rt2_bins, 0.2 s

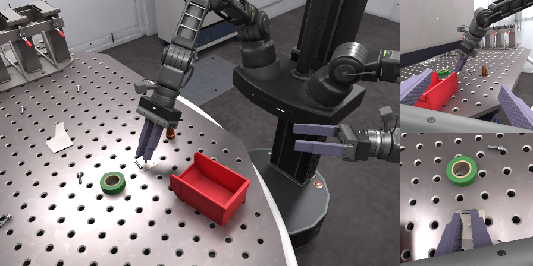R 740 7 988, 56 8 -83, 15 -99 0, 16. L 482 300 1083, 56 -82 -7, -79 -51 -35, 110. Camera 1053 567 1600, -51 -56 -65, -73 68 0

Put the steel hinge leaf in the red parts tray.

0 128 128 120 128 128 128 218 128 128 128 128 128 128 0
